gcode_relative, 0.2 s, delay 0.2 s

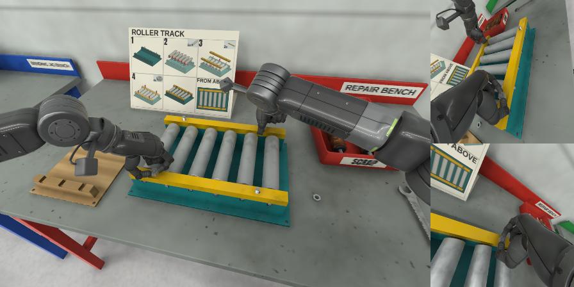R 633 -19 71, 1 1 -100, 96 -28 1, 5, tips 17 32 106, 18 60 108, 7 45 63, -10 42 56, -22 41 51. L 421 237 69, 0 0 -100, -62 79 0, 4, tips 18 -33 106, 18 -60 108, 6 -45 63, -10 -42 56, -22 -42 51. Base. Camera 157 19 467, 69 16 -70, 20 -98 -3

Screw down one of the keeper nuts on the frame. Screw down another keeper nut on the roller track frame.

T1 G91 G1 X-0.2 Y0.0 Z0.8 A-0.1 B-0.1 C-13.3 S0.0
T2 G91 G1 X1.5 Y-0.8 Z-0.3 A-0.1 B-0.1 C-13.6 S0.0
